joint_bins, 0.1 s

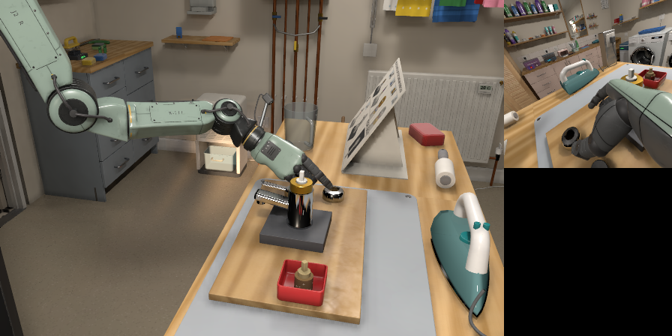R joints -16 13 73 -49 -47 125, 741 80 99, 70 27 -66, 35 -94 -1, 55, tips 20 6 149, 20 107 150, 8 52 89, -14 49 80. Torso joints 841. Base. Camera 521 -963 607, 6 91 -42, 100 -6 0

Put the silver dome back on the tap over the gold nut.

128 132 117 118 134 139 122 128 128 128 128 128 128 128 128 128 128 128 128 128 128 128 128
